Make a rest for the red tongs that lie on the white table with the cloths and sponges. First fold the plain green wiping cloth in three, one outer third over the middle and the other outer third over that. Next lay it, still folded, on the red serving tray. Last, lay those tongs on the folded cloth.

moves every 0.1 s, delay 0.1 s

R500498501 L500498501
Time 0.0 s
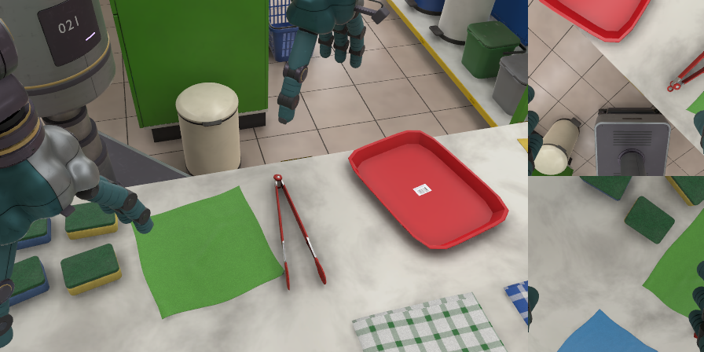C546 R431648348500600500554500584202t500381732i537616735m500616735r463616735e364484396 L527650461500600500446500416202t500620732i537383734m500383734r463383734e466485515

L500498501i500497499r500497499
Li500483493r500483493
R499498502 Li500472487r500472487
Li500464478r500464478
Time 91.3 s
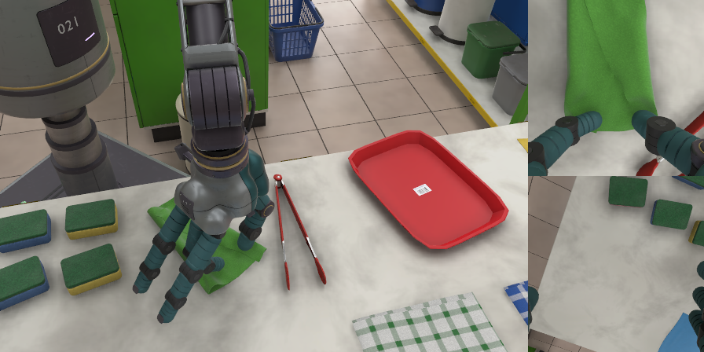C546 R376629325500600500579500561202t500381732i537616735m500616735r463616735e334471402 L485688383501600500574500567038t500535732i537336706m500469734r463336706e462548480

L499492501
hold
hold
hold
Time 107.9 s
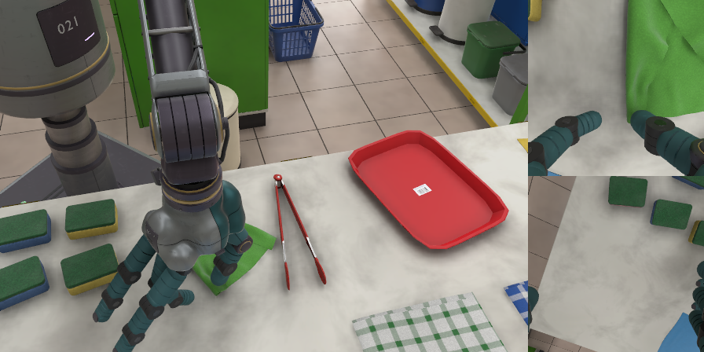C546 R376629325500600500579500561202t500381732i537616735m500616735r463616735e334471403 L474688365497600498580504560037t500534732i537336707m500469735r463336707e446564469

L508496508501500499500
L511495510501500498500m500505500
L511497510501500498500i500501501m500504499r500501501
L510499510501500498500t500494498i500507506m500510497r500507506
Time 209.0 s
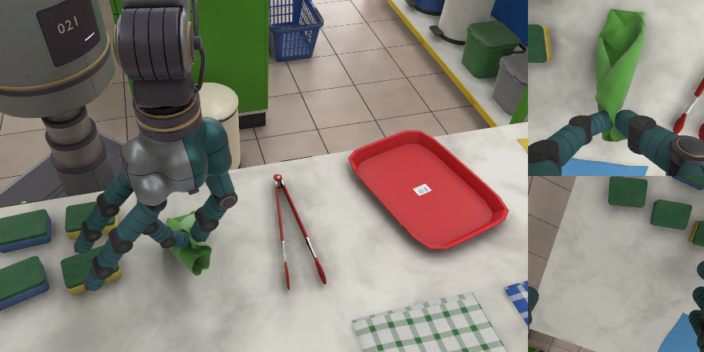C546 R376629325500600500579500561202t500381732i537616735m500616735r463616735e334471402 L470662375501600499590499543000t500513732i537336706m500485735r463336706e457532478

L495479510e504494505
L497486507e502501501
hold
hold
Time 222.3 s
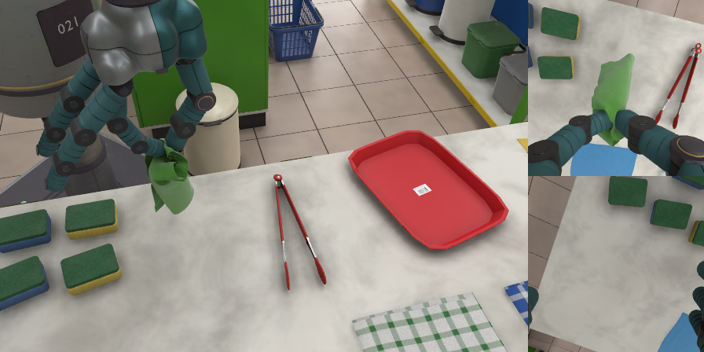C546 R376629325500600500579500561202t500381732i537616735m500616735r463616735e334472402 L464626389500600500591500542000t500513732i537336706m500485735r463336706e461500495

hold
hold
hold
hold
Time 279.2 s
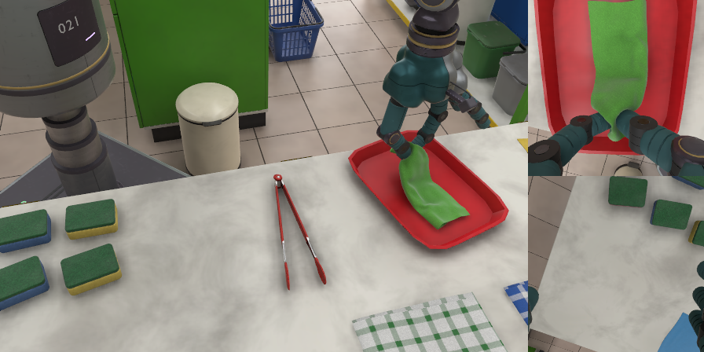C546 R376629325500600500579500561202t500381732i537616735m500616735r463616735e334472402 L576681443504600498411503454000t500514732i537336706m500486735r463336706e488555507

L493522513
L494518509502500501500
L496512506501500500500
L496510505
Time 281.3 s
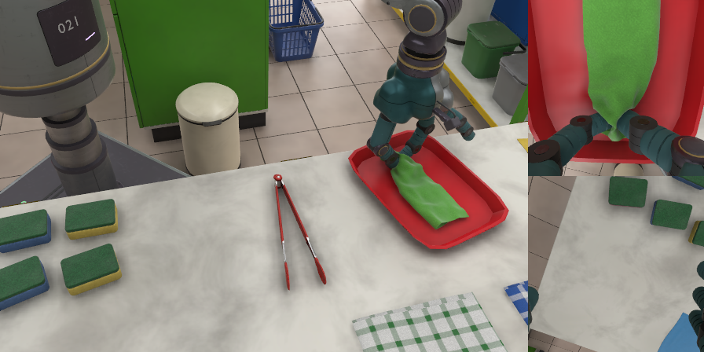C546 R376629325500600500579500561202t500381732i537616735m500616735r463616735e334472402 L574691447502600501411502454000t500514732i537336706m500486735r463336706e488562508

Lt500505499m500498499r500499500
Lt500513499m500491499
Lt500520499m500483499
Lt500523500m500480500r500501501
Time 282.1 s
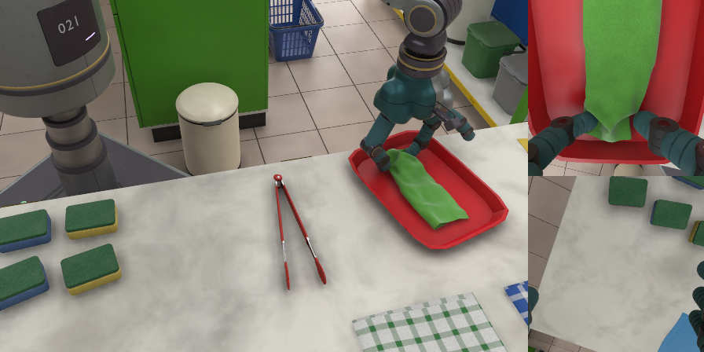C546 R376629325500600500579500561202t500381732i537616735m500616735r463616735e334472402 L575692447502600501411502454047t500538730i537336706m500463733r463336706e488563508

Lt500475494i500508507m500535488r500510508
Lt500475492i500510508m500533487r500510508
Lt500483495i500510508m500519493r500510508
Lt500492499i500510507m500507500r500510507
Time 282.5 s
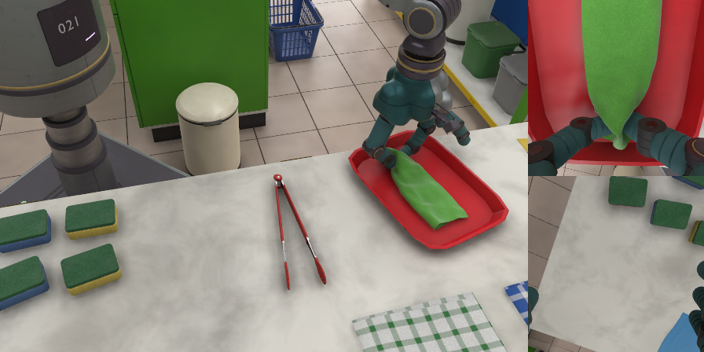C546 R376629325500600500579500561202t500381732i537616735m500616735r463616735e334472402 L574692447502600501411502454001t500520727i537346714m500491725r463347716e488563508

L498498502t500497501i500511507m500500503r500511507
Lt500499502i500511507m500496504r500511507
Lt500500501i500511506m500495503r500511506
Lt500501502i500511506m500495503r500511506
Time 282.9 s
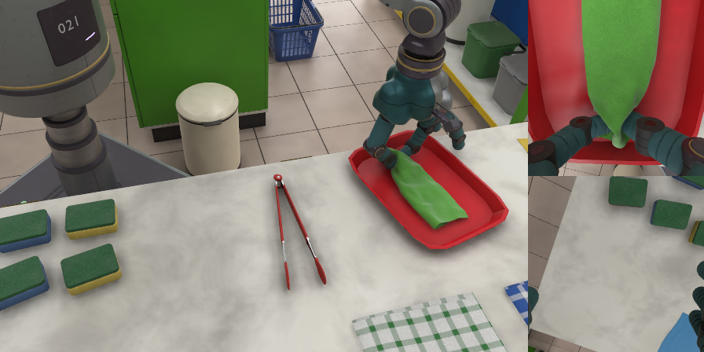C546 R376629325500600500579500561202t500381732i537616735m500616735r463616735e334472402 L574692447502600501411502454004t500519729i537361724m500487730r463363726e488562508

Lt500502502i500508505m500496502r500508504
Lt500503502i500502502m500496502r500501500
Li500494497r500492496
Li500489494r500487493
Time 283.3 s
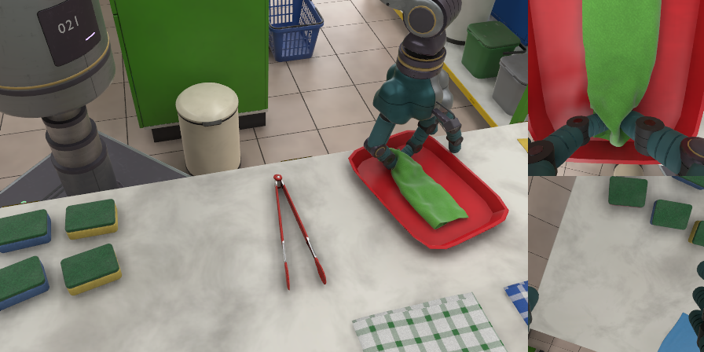C546 R376629325500600500579500561202t500381732i537616735m500616735r463616735e334472402 L574692447502600501411502454008t500520730i537367728m500483733r463368729e488563508

Li500489493r500488493
L498500502t500505502i500489493m500496501r500489493
Lt500510502i500485490m500491501r500485489
L498499502t500513502i500482487m500488502r500482486
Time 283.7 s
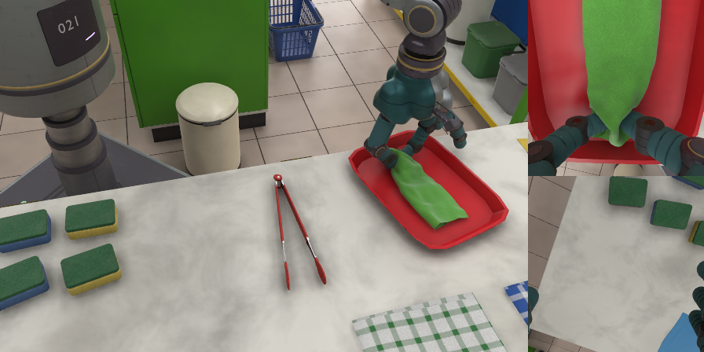C546 R376629325500600500579500561202t500381732i537616735m500616735r463616735e334472402 L574692447502600501411503454011t500520730i537352719m500481733r463352720e488562508

Lt500513502i500487489m500489501r500486489
Lt500511502m500492501
Lt500509502i500497497m500494501
Lt500508502
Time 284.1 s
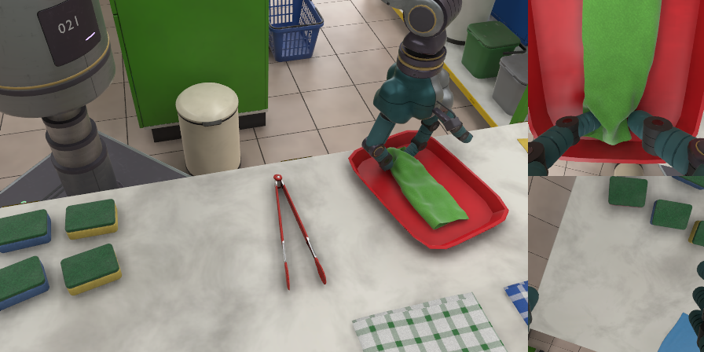C546 R376629325500600500579500561202t500381732i537616735m500616735r463616735e334472402 L574691447503600501411503454034t500531731i537342712m500469734r463336707e488562508

L497500502
Lt500506501m500499500
hold
Lt500505501m500501500
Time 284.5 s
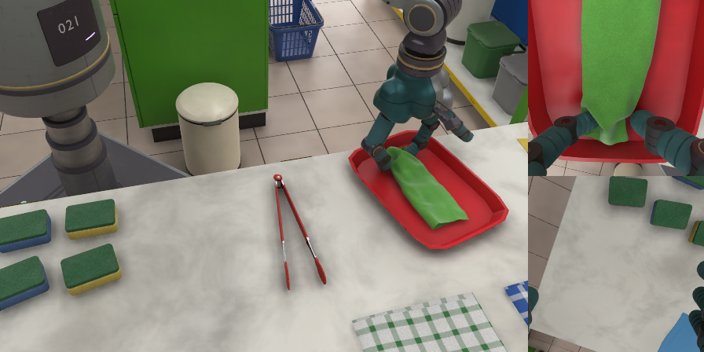C546 R376629325500600500579500561202t500381732i537616735m500616735r463616735e334472402 L574691447502600501411502454040t500535732i537339709m500467735r463336707e488561508

L500497503m500502500
L503491505t500503502
L506485506499500499500t500501501m500502500
L506478506t500497500
L504476505500500500500t500495499
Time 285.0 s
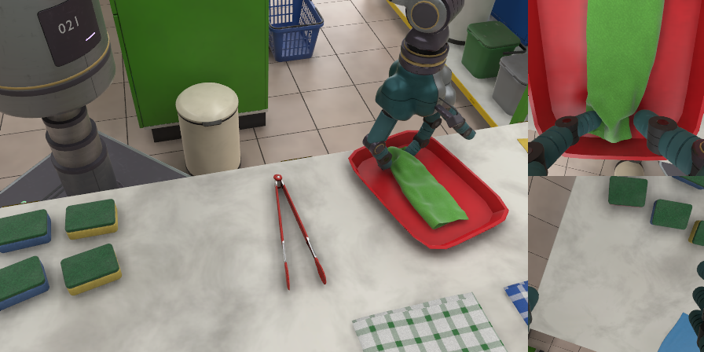C546 R376629325500600500579500561202t500381732i537616735m500616735r463616735e334472402 L576689448503600500411503454042t500538733i537339709m500468735r463336707e488560508

L501477503500500501500i500496496
L499483502
L498490502500500501500
hold
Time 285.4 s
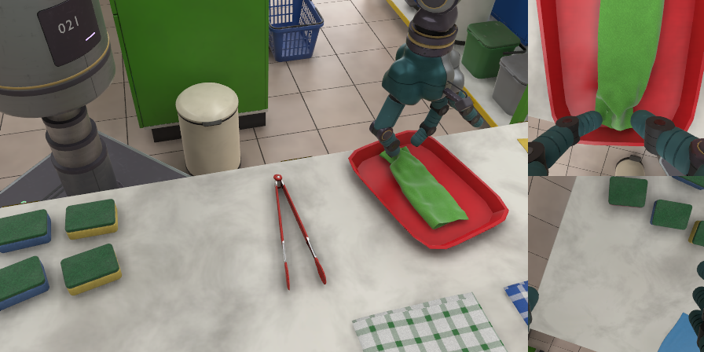C546 R376629325500600500579500561202t500381732i537616735m500616735r463616735e334472402 L577681449503600500411502454037t500534732i537339710m500469735r463336707e489553510

hold
hold
hold
hold
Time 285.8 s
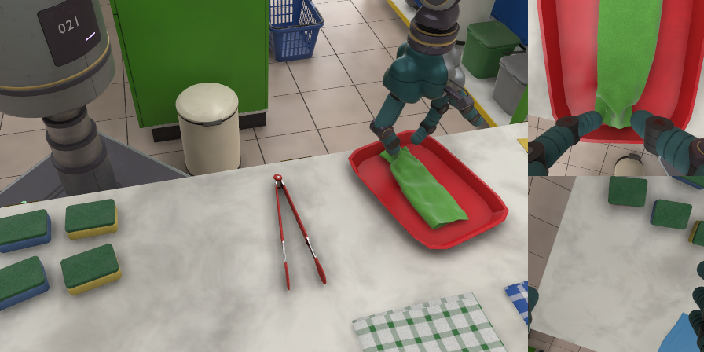C546 R376629325500600500579500561202t500381732i537616735m500616735r463616735e334472402 L577680449502600500411502454036t500534732i537339710m500469735r463336707e489554509

hold
L499497502
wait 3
Lt500497500i500497497m500503500
Lt500491500m500508500
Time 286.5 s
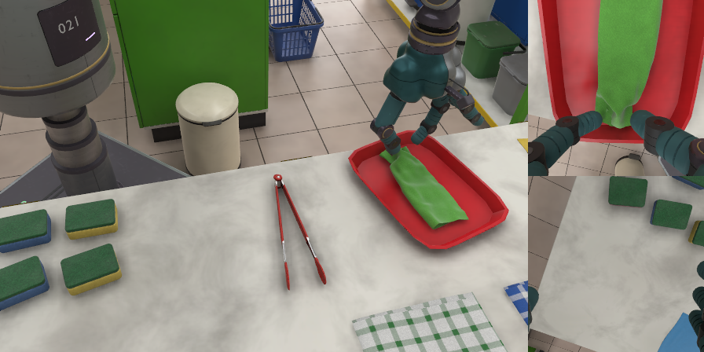C546 R376629325500600500579500561202t500381732i537616735m500616735r463616735e334472402 L577680449502600500411502454036t500534732i537339710m500469735r463336707e489554509

Lt500496500m500502500
Lt500493498i500498498m500510497r500502502
Lt500498500i500495496m500502500r500501500
Lt500495500m500504500r500500499
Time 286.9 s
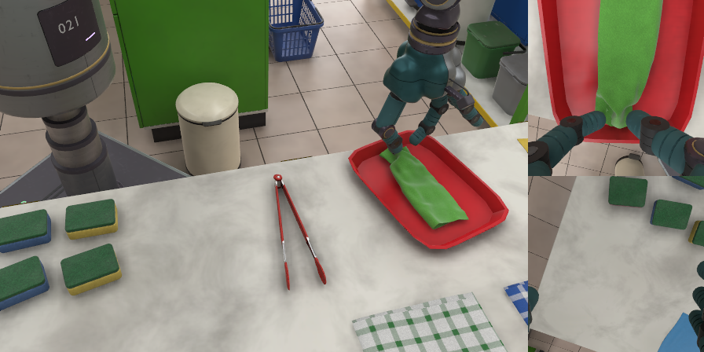C546 R376629325500600500579500561202t500381732i537616735m500616735r463616735e334472402 L577680449502600500411502454024t500528732i537341711m500475734r463336707e489554509

Lm500502501
Lt500499500m500502500
Lt500490496i500504503m500516494r500497497
Lt500499500i500500499m500501500r500493494
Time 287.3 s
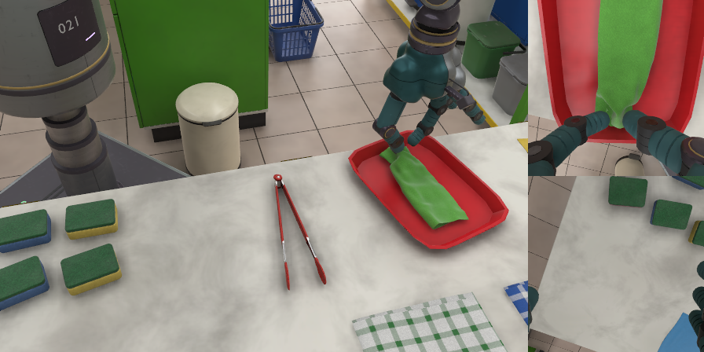C546 R376629325500600500579500561202t500381732i537616735m500616735r463616735e334472402 L577680449502600500411502454016t500524732i537336707m500480734r463343713e489554509

Lt500496499i500501501m500504499r500494495
Lt500503502i500497497m500494503r500493493
Lt500502501i500498499
Lr500496496
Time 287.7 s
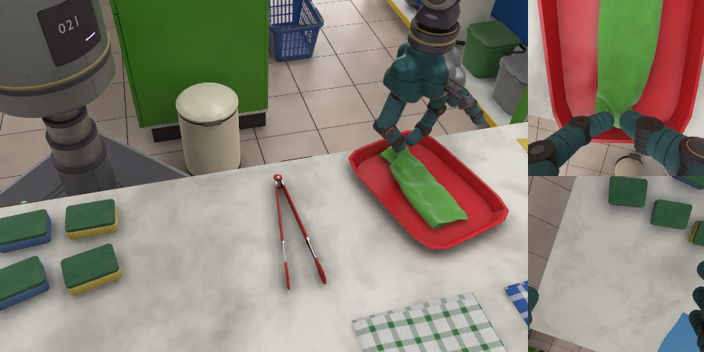C546 R376629325500600500579500561202t500381732i537616735m500616735r463616735e334472402 L577680449502600500411502454007t500520731i537337708m500485733r463339709e489554509

hold
Lr500494494
Lr500494494
hold
L497501503r500494494
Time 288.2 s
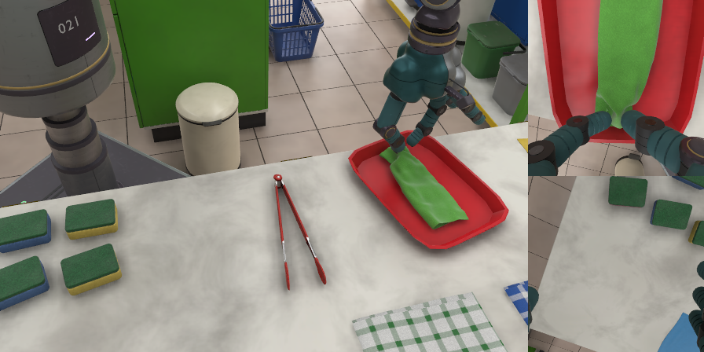C546 R376629325500600500579500561202t500381732i537616735m500616735r463616735e334472402 L577680449502600500411502454011t500522731i537336707m500482734r463341711e489554509

L495508505501502500500r500494494
L494515506501503500500
L495518505
L497516504500501500500
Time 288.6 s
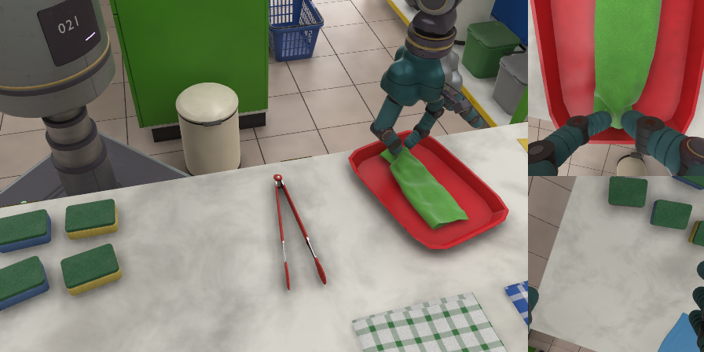C546 R376629325500600500579500561202t500381732i537616735m500616735r463616735e334472402 L576684450502600501410502456011t500522731i537336707m500482734r463341711e489556509

L498512503
L498509502
L498508502499500499500
L498505502
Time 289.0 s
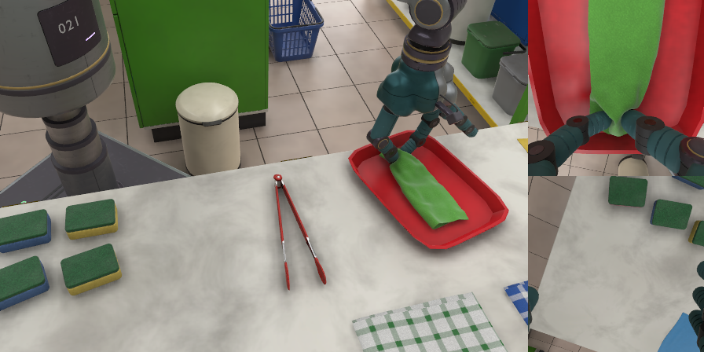C546 R376629325500600500579500561202t500381732i537616735m500616735r463616735e334472402 L576690450501600501410502457011t500522731i537336707m500482734r463341711e489562509

hold
hold
L498500502t500500501m500499501
Lm500498501
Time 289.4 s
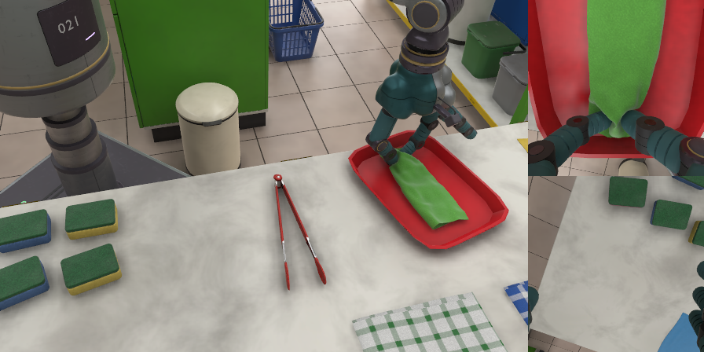C546 R376629325500600500579500561202t500381732i537616735m500616735r463616735e334472402 L576691450502600501410502457011t500521731i537336707m500482734r463341711e489562509

Lm500492500
Lm500494499
Lm500493499
Lm500492500
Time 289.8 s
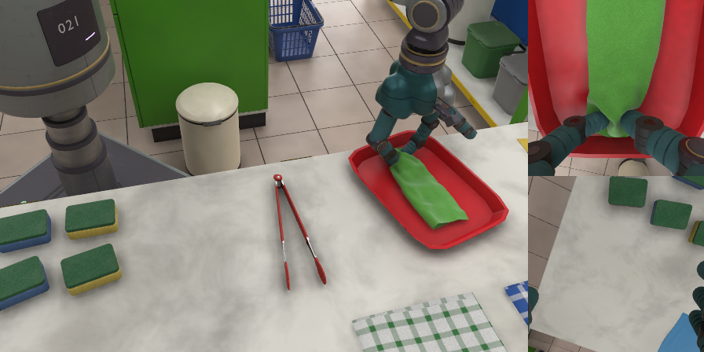C546 R376629325500600500579500561202t500381732i537616735m500616735r463616735e334472402 L576691450502600501410502457015t500521732i537336707m500477734r463341711e489561509

Lm500491501
Lm500490501
Lm500490501
Lm500490501
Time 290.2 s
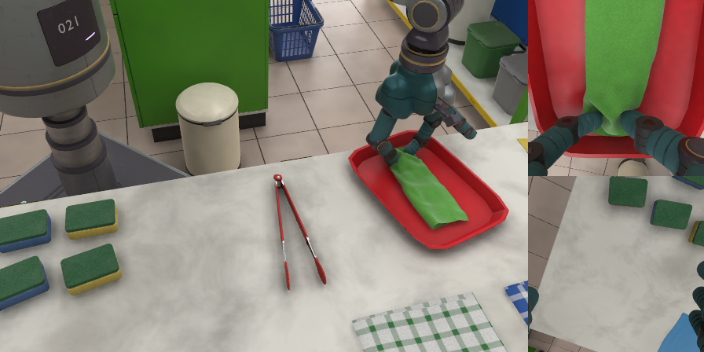C546 R376629325500600500579500561202t500381732i537616735m500616735r463616735e334472402 L576691450502600501410502457024t500521732i537336707m500468734r463341711e489561509

Lm500490501
Lm500491500
hold
hold
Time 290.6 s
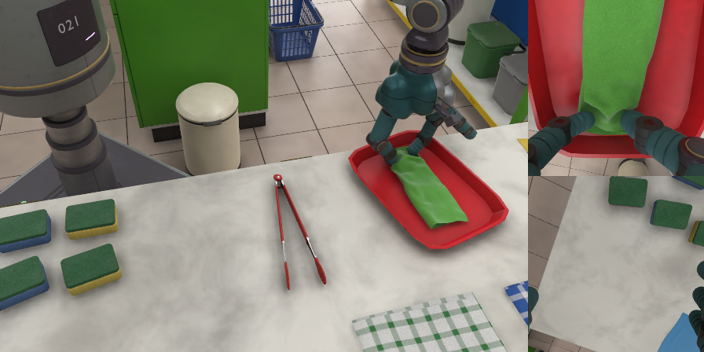C546 R376629325500600500579500561202t500381732i537616735m500616735r463616735e334472402 L576691450502600501410502457035t500520732i537336707m500457734r463341711e489561509

hold
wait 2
L498490502
L498477501500500501500
L498461497500498501500
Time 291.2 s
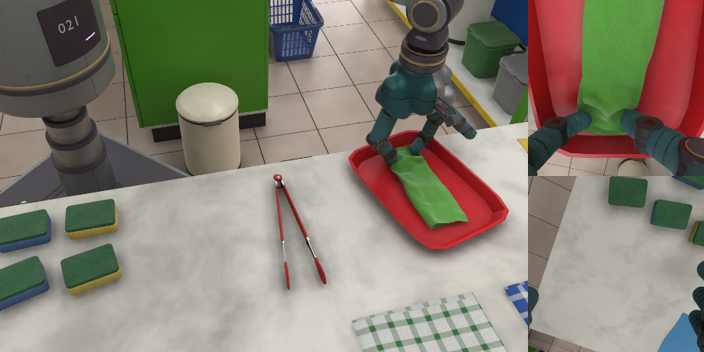C546 R376629325500600500579500561202t500381732i537616735m500616735r463616735e334472402 L575691450502600501410502457038t500521732i537336707m500455734r463341711e489560509

L494453494500497502500
L488454487
L481459480500499501500
L474469472500499501500e491488487
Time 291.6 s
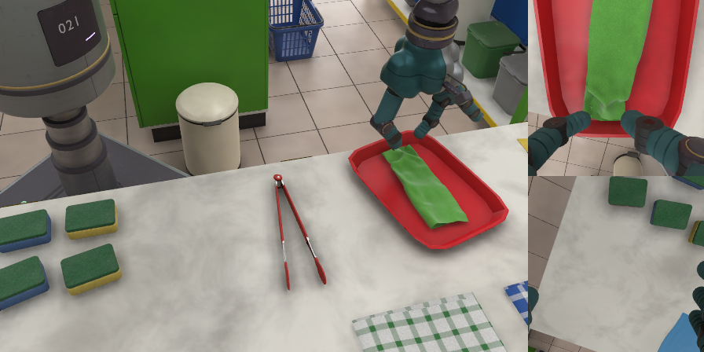C546 R376629325500600500579500561202t500381732i537616735m500616735r463616735e334472402 L574675447501600500411501454039t500521732i537336707m500454734r463341711e489547509

L471476467
L468483467
L469484467
L474485473
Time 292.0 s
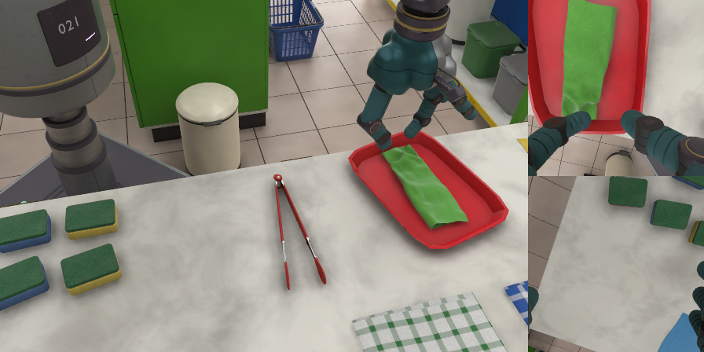C546 R376629325500600500579500561202t500381732i537616735m500616735r463616735e334472402 L564665434501600500412501453039t500521732i537336707m500454734r463341711e484538504

L481488480
L489493490
R500498502
hold
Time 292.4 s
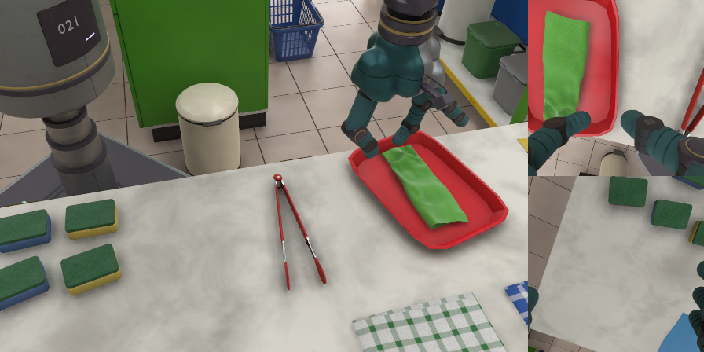C546 R376629325500600500579500561202t500381732i537616735m500616735r463616735e334472402 L556661425501600501412501453039t500521732i537336707m500454734r463341711e479535498

hold
hold
L499498502t500505502i500502501m500496501r500496496
Lt500526508i500512510m500480505r500507505
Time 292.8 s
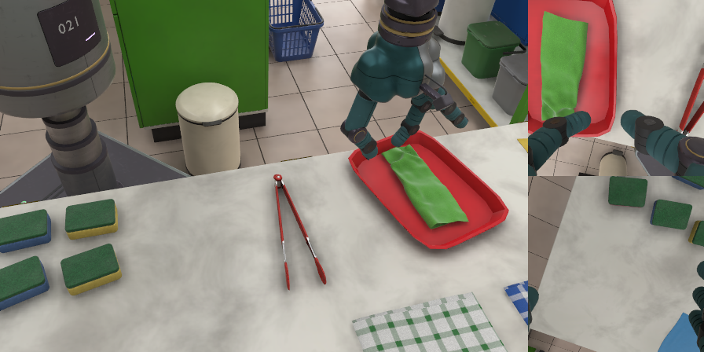C546 R376629325500600500579500561202t500381732i537616735m500616735r463616735e334472402 L556661424500600500411500454039t500521732i537336707m500454734r463341711e480536498

Lt500558509i500528518m500458505r500522514
Lt500577502i500535519m500442499r500528516
Lt500567494i500529514r500530514
L499498502t500544491i500517507m500476496
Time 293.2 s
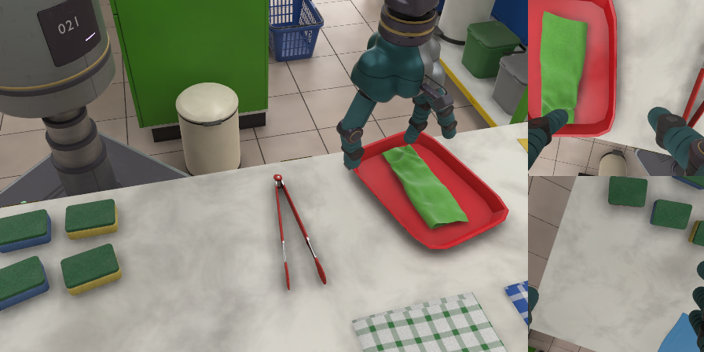C546 R376629325500600500579500561202t500381732i537616735m500616735r463616735e334472402 L556661424500600500411500454133t500573742i537367728m500411740r463364727e480536499

Lt500522493m500488497r500510504
Lt500513495i500503501
Lt500509497
L495498501500501500500t500490498i500505500m500505500r500506500
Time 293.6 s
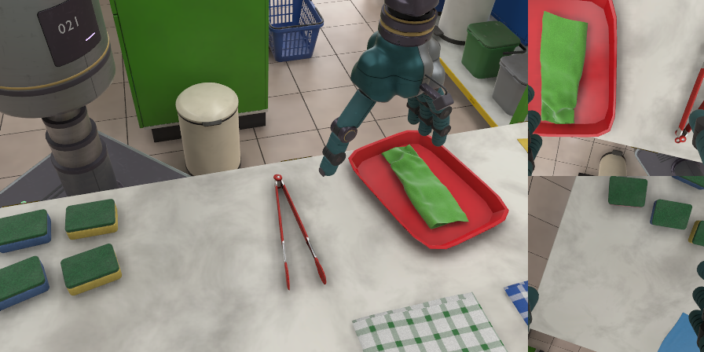C546 R376629325500600500579500561202t500381732i537616735m500616735r463616735e334472402 L556661424500600500411500454202t500615734i537383735m500385735r463382735e480536499

L486500498499503500500t500488500i500511500m500511500r500511500
L475501493499505500500t500489500i500511500m500512500r500511500
L464502490499506499500t500493499i500511499m500511499r500511499
L458501488499507499500i500511500m500511500r500511500
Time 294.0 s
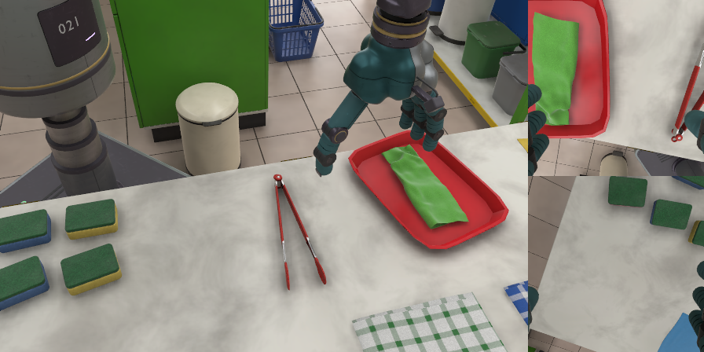C546 R376629325500600500579500561202t500381732i537616735m500616735r463616735e334472402 L551662423500600499410499457183t500607733i537394735m500395735r463394735e479531498

L455502488498508499500t500495500i500511500m500512500r500511500
L456503487498509500500t500495500i500512500m500512500r500512500
L456503487498509500500t500493500i500511500m500512500r500511500
L456503487499508501500t500492499i500511500m500512500r500511500
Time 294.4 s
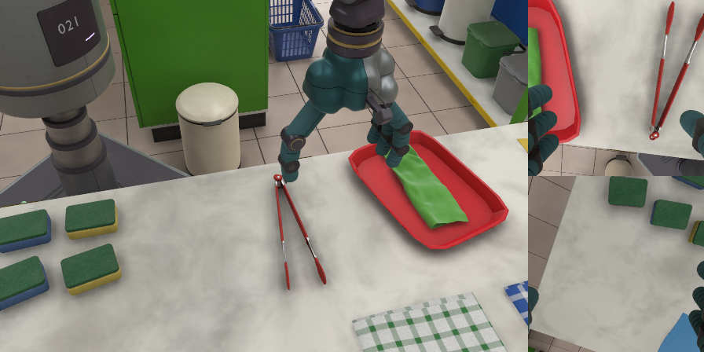C546 R376629325500600500579500561202t500381732i537616735m500616735r463616735e334472402 L534664417502600497406501467162t500600732i537408735m500410735r463408735e473519496

L456502487499508501500t500491499i500512500m500512500r500512500
L460502489499507501500t500491500i500512500m500512500r500512500
L468501491499506500500t500490500i500512500m500512500r500512500
L479500495t500490500i500512500m500512500r500512500
